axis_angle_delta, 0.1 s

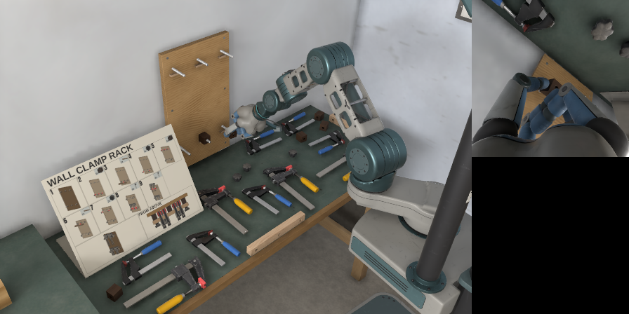R 771 132 127, 64 19 -75, -12 98 15, 24, tips 0 -17 157, -23 0 95, 0 26 163, 15 0 122. Base. Camera -412 940 1119, 65 -45 -61, -57 -82 0

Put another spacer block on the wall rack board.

position: 0.3 0.1 0.2; rotation: -0.96 -0.09 0.25 4.0; gripper: 0.9; thumb: 0.0 0.4 -0.2; index: 0.0 0.0 0.3; middle: 0.0 -0.6 -0.2; ring: 0.6 0.0 -1.0
base: 0.0 0.0 0.0
